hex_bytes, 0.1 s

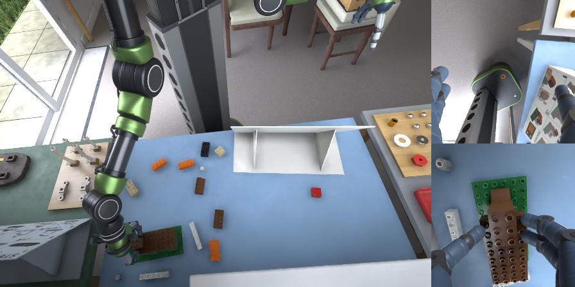R -337 777 99, -1 100 3, -14 -3 99, 44, tips 0 -31 146, 12 30 147, -12 30 146. L 463 541 737, 0 100 0, 4 0 -100, 126, tips 0 75 145, 12 -74 147, -12 -74 147. Base. Camera 863, -9 86 51, 99 10 0

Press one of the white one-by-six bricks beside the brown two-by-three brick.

80480C7C480080080087E8007A07FF80085F800800866807800800800800800800000800800800800800800800800800800800800
